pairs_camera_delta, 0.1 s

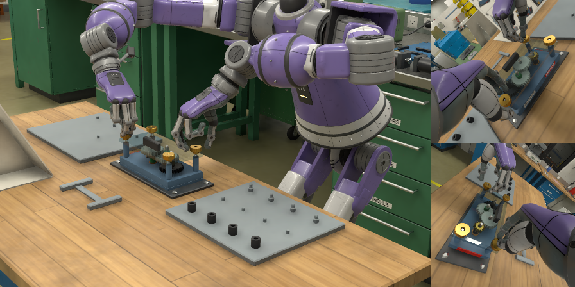R -218 -36 1716, -1 94 33, 50 30 -81, 0, tips 17 47 123, 23 62 126, 6 59 126, -10 40 66. L -44 1 1640, -1 94 34, 97 -7 23, 37, tips 15 -21 125, 24 -72 125, 6 -73 125, -10 -40 66. Base. Camera 662, 1 -94 -34

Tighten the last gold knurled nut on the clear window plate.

R: position x=-1 y=+10 z=+5 rotation rx=+0.4 ry=+4.7 rz=+1.7 thumb thumb_x=-1 thumb_y=-2 thumb_z=+0 index index_x=+0 index_y=-4 index_z=-1 middle middle_x=+0 middle_y=-6 middle_z=-2 ring ring_x=+0 ring_y=+0 ring_z=+0 | L: position x=-1 y=+1 z=-1 rotation rx=+0.0 ry=+0.0 rz=-0.1 thumb thumb_x=+0 thumb_y=+0 thumb_z=+0 index index_x=+0 index_y=-1 index_z=+0 middle middle_x=+0 middle_y=+0 middle_z=+0 ring ring_x=+0 ring_y=+0 ring_z=-1 | base forward=+0 left=+0 turn_left=+0.0
